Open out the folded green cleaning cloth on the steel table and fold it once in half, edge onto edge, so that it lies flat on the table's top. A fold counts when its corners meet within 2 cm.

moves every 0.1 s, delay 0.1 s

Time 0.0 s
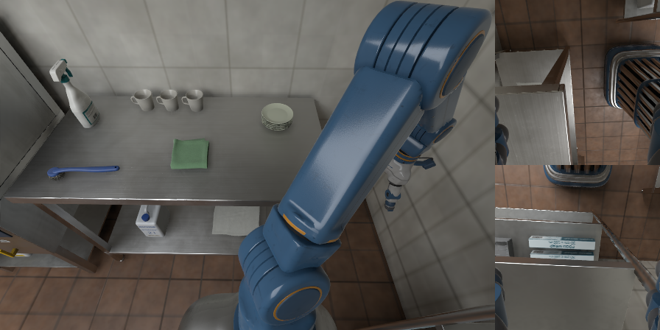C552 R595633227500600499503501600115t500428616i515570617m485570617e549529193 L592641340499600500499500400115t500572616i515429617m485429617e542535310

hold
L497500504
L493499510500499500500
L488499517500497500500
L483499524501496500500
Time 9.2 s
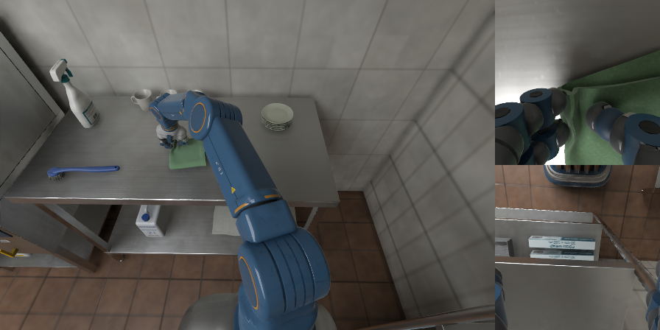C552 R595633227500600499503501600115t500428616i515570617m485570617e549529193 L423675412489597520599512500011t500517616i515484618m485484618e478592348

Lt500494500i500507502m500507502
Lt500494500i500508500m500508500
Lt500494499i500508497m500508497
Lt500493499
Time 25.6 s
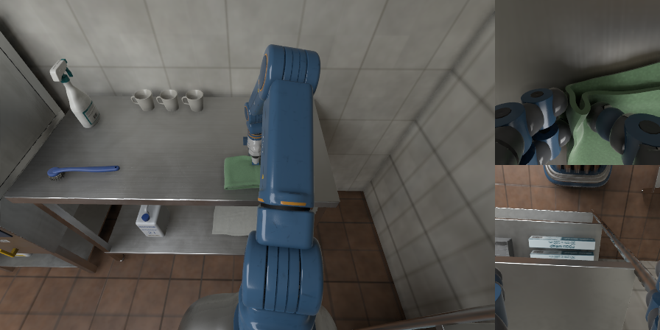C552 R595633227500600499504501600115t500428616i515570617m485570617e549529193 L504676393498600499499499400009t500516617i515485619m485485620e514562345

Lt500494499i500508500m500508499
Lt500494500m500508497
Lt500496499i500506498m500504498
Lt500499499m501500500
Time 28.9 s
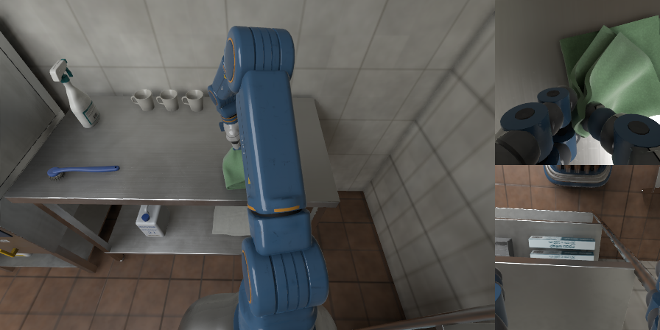C552 R595633227500600499504501600115t500428616i515570617m485570617e549529193 L488656393516599503498503400000t500513617i516491620m483492620e500551338

hold
hold
hold
hold
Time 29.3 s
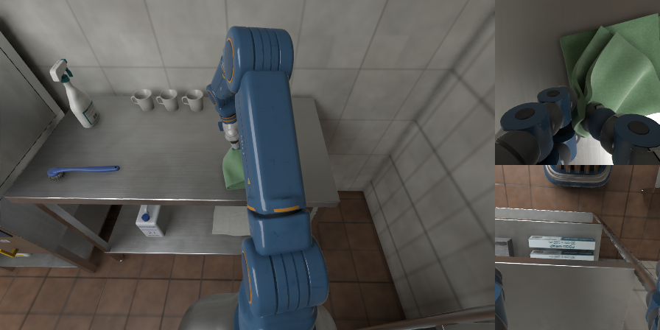C552 R595633227500600499504501600115t500428616i515570617m485570617e549529193 L488656393516599502498503400000t500513617i516491620m483492620e500551338

hold
hold
L496499500501500499500
L492498500
L488497500501499498500
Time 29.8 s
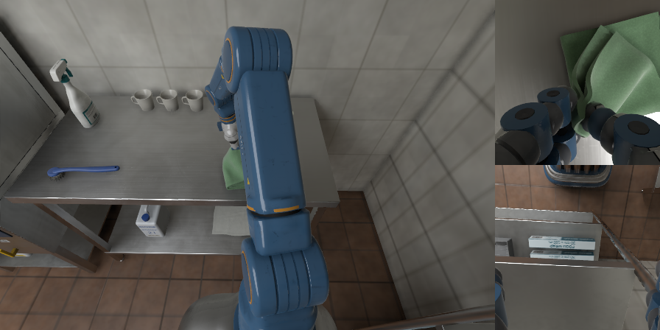C552 R595633227500600499504501600115t500428616i515570617m485570617e549529193 L486655393517598503498504400000t500513617i516491620m483492620e499551337

L484496500502499497500
L480496500502499496500
L479496500502500496500
L478498501503500496500
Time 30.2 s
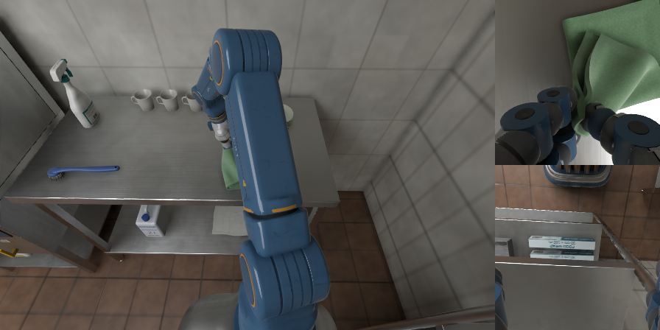C552 R595633227500600499504501600115t500428616i515570617m485570617e549529193 L478654393522597506500507400000t500513617i516491620m483492620e493552337

L478499501503499496500
L478501500503499497500
L478502500503500497500e489509503
L478504501502500496500e492513506
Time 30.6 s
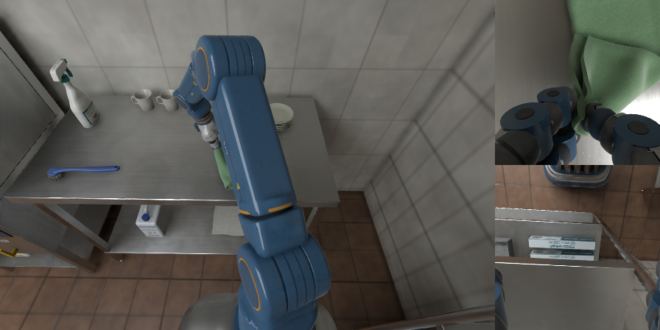C552 R595633227500600499504501600115t500428616i515570617m485570617e549529193 L467654394528595511501511401000t500513617i516491620m483492620e488555337

L478506502502500496500
L478507502503500497500
L478508501503499497500e489515505
L479508501503499497500
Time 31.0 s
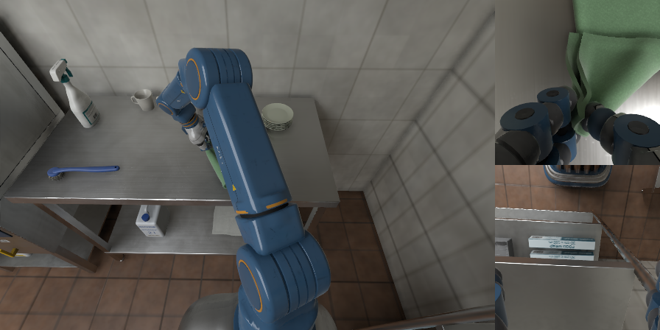C552 R595633227500600499504501600115t500428616i515570617m485570617e549529193 L458657394532594514502515401000t500513617i516490620m483492620e482561340

L481508502502500497500e492518506
L480509501502500498500
L480511501503500498500e488519504
L479512500503500497500
